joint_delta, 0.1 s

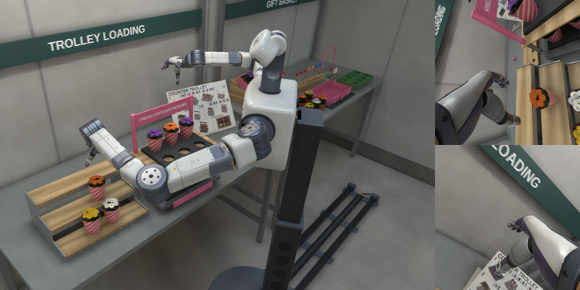R joints 87 82 -82 114 -145 69 -109, 579 -480 425, 37 -21 -91, 78 -45 43, 96, tips 15 -12 123, 21 106 124, 4 106 125, -13 107 122, -28 104 102. L joints 70 36 -62 75 88 -61 -65, 693 154 304, 42 3 -91, -7 100 0, 82, tips 14 2 124, 23 -95 126, 6 -95 125, -10 -40 66, -21 -39 60. Torso joints 876. Base. Camera 18 1227 1132, 14 -83 -53, -98 -20 6

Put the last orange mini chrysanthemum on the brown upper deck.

L463493498487490532476501t500501500i500499500m500499500r500500500l500500500 B500500500
